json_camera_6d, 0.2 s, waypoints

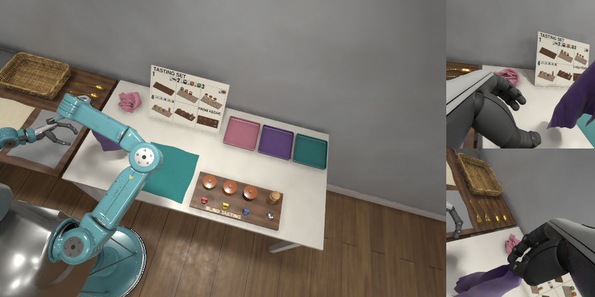R -528 -126 976, -9 46 88, -26 -87 42, 0, tips 16 44 122, 26 53 125, 4 52 123. L -709 -51 1146, 75 44 49, -21 86 -46, 49, tips 15 -15 124, 21 -79 126, 4 -79 126. Base. Camera 2051, 10 -45 -89
{"right": {"position": [-0.528, -0.126, 0.976], "rotation": [-0.961, 0.190, -0.201, -0.260, -0.869, 0.421], "gripper": 0.000, "thumb": [0.016, 0.044, 0.122], "index": [0.026, 0.053, 0.125], "middle": [0.004, 0.052, 0.123]}, "left": {"position": [-0.709, -0.051, 1.146], "rotation": [0.627, -0.245, -0.740, -0.208, 0.862, -0.462], "gripper": 0.049, "thumb": [0.015, -0.015, 0.124], "index": [0.021, -0.079, 0.126], "middle": [0.004, -0.079, 0.126]}, "base": [0.000, 0.000, 0.000]}

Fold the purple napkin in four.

{"right": {"position": [-0.528, -0.126, 0.976], "rotation": [-0.961, 0.190, -0.201, -0.260, -0.869, 0.421], "gripper": 0.001, "thumb": [0.018, 0.064, 0.112], "index": [0.020, 0.039, 0.118], "middle": [0.004, 0.048, 0.121]}, "left": {"position": [-0.671, -0.028, 1.144], "rotation": [0.525, -0.346, -0.777, -0.069, 0.893, -0.444], "gripper": 0.043, "thumb": [0.015, -0.018, 0.125], "index": [0.021, -0.076, 0.126], "middle": [0.004, -0.075, 0.126]}, "base": [0.000, 0.000, 0.000]}
